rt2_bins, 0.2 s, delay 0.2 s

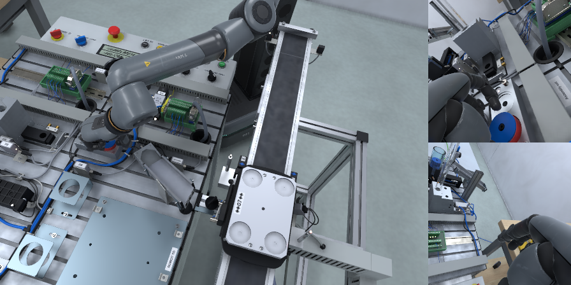R 606 3 1134, 0 0 -100, 100 0 0, 96, tips 17 -13 122, 29 106 124, 6 107 125, -18 107 121. L 708 422 831, 0 0 -100, -83 55 0, 28, tips 17 -16 108, 27 -77 108, 6 -44 75, -13 -40 67. Camera 710 878 1514, -31 -42 -85, -87 49 8

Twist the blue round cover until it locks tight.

0 128 128 128 128 128 128 0 128 128 128 128 128 128 128 128 128 128 128 128 128 128 131 128 128 135 180 128 128 128 128 128 128 128 128 128 128 128 128
